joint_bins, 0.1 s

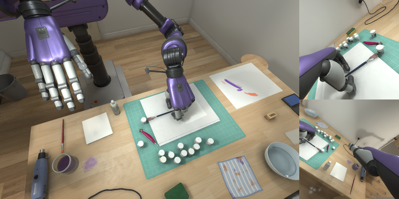R joints 109 21 -84 116 68 -97 93, 663 -14 1038, 0 0 -100, 100 0 0, 54, tips 97 182 130, 48 255 166, 8 268 179, -31 254 171, -69 210 155. L joints 47 42 -34 100 37 -79 32, 866 419 763, 0 0 -100, -100 1 0, 11, tips 29 -55 196, 30 -109 198, 11 -76 130, -17 -70 116, -37 -68 104. Torso joints 353. Camera 1176 149 1507, -50 19 -84, 35 93 1

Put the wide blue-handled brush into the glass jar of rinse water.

128 128 128 128 128 128 128 82 128 128 128 128 128 128 128 128 128 128 128 128 128 128 128 128 128 128 128 128 128 128 9 128 127 128 128 129 128 128 128 128 128 128 128 128 128 128 128
